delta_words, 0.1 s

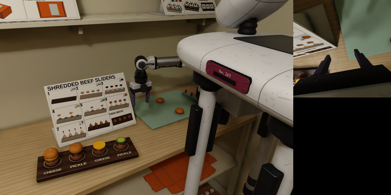R -24 545 1070, -1 100 -1, 86 1 50, 74. Base. Camera 673, 1 43 90, 100 -2 0

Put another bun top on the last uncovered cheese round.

R right 28 away 47 cw 1 open 3 B500500500
